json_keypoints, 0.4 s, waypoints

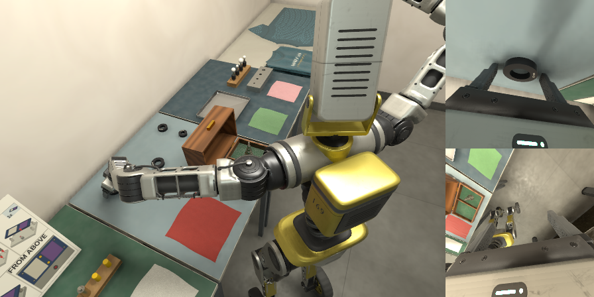R 351 -305 468, 0 0 -100, 0 -100 0, 110. L 472 641 15, 34 36 -87, -72 69 0, 88. Base. Camera -318 402 910, 65 -21 -73, -37 -93 -6
{"right": {"points": [350.8, -305.4, 588.1, 350.9, -240.4, 468.1, 350.9, -370.4, 468.1]}, "left": {"points": [430.5, 598.2, 119.6, 432.6, 678.5, 15.4, 510.7, 603.9, 15.4]}, "base": [0.0, 0.0, 0.000]}

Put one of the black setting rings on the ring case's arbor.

{"right": {"points": [351.1, -305.1, 588.1, 351.1, -240.1, 468.1, 351.1, -370.1, 468.1]}, "left": {"points": [429.3, 598.1, 120.7, 445.5, 664.8, 16.4, 495.4, 617.2, 16.4]}}
